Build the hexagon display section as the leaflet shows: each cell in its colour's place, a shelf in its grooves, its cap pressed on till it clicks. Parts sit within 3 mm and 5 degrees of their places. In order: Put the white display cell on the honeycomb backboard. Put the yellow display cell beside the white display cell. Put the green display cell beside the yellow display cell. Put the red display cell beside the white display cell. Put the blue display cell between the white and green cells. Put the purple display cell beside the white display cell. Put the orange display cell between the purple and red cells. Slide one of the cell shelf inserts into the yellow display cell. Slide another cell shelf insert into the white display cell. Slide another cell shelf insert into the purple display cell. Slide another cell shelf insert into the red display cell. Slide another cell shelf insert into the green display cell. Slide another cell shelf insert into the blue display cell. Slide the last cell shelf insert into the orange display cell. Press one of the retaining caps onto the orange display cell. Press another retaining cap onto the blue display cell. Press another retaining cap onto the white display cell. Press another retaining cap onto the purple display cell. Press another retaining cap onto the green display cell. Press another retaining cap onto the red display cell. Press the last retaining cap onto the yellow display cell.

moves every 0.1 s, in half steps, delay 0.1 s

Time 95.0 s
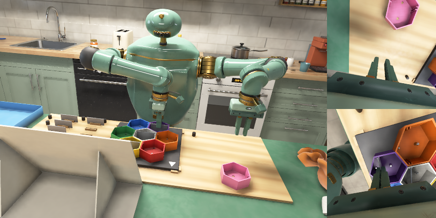C525 R503620465500600500487500401011e433553477 L579606434500600500401500512018e624554490

hold
R500496500
R500488500
R500480502
R500474502
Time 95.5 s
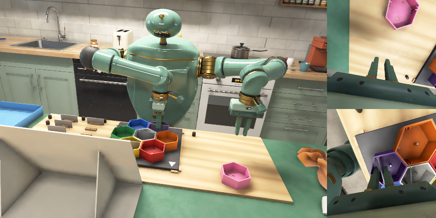C525 R503620465501600499487499401014e433552477 L579606434500600500401500512018e624554490

R486472504
R461472507
R433476512
R411482517
R398488521
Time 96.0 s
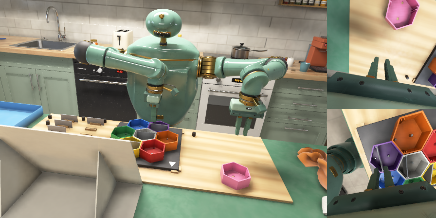C525 R495613466501600499487499401014e425548480 L580606434500600500401500512018e624554490

R394494521
R394498519
R392500520
R392502522
R394506521
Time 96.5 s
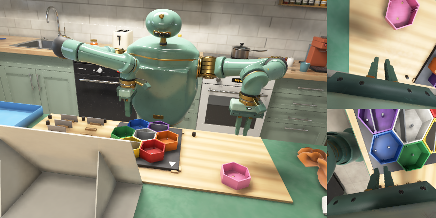C525 R467611471501600499487499401014e398547494 L580606434500600500401500512018e624554490

R396510521
R398514519
R409518517500498502500
R427520513
R447522511
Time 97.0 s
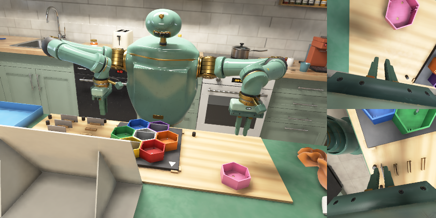C525 R439614477502600499488499401014e378552515 L579606434500600500401500512018e624554490

R467524506
R480518504
R492508503
hold
hold
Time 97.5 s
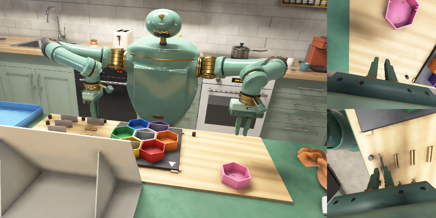C525 R431619478501600499488499401014e373556522 L579606434500600500401500512018e624554490

hold
R500510500
R500520498500500502500
R500522498
R502518500
hold
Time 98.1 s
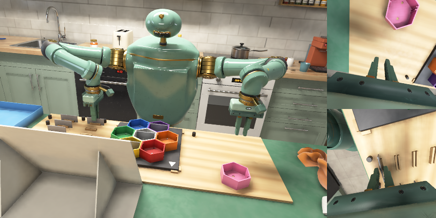C525 R431623478500600500488500401014e374557521 L579606434500600500401500512018e624554490

R500502502
hold
hold
R500498500500500500486
hold
hold
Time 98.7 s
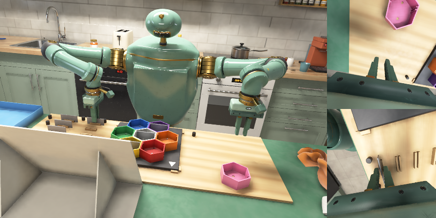C525 R431624478500600500488500401003e374558520 L579606434500600500401500512018e624554490

hold
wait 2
R500494502
R500486502
R500480502
R502474500
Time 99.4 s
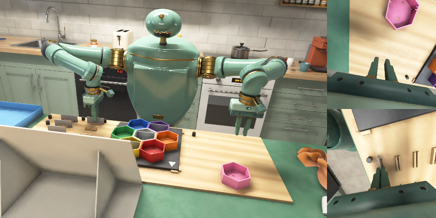C525 R431623478500600499488499401002e374557521 L579606434500600500401500512018e624554490

R515464490
R533456476e524468465
R555458459e543462442
R574464446
R583472439
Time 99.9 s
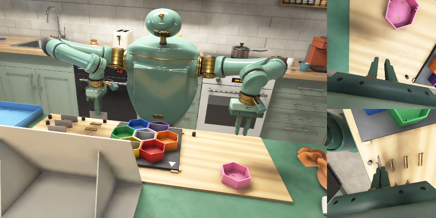C525 R438613473499600500488500401002e379550513 L579606434500600500401500512018e624554490

R587478437
R587484437
R587488437
R587492437
R587494437
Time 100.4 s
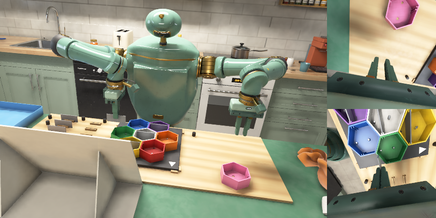C525 R459608457499600500488500401002e400546492 L579606434500600500401500512018e624554490

R587496437
R587498437
R585502437
R581506439
R566508449
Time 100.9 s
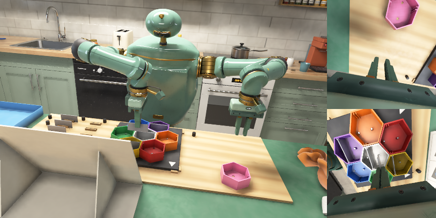C525 R485607438499600501488500401002e427547480 L579606434500600500401500512018e624554490

R552512461
R535514471
R524516481
R511510491
hold
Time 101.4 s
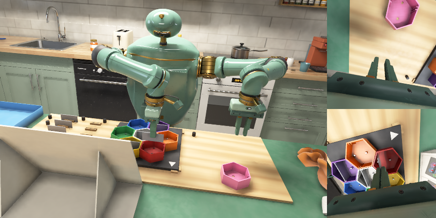C525 R498610428499600500488500401002e445551477 L580606434500600500401500512018e624554490

R498500500
hold
hold
hold
R500502500
R500506500
